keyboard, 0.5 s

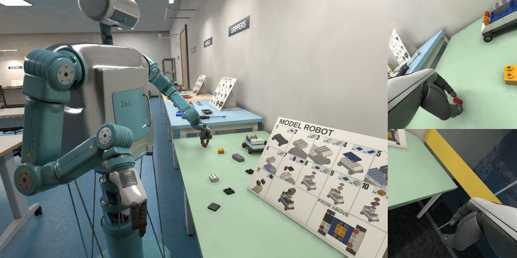R -146 356 445, 0 100 0, 44 0 -90, 15, tips 15 26 124, 15 68 125, 7 44 74. L 49 435 1241, 1 100 0, -58 0 -82, 10, tips 16 -28 124, 15 -64 126, 6 -44 74. Base. Camera 458, -1 27 96, 100 4 0

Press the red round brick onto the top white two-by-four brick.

R> x1 L> r1 x10 thumb 0 -5 0 index 1 8 -1
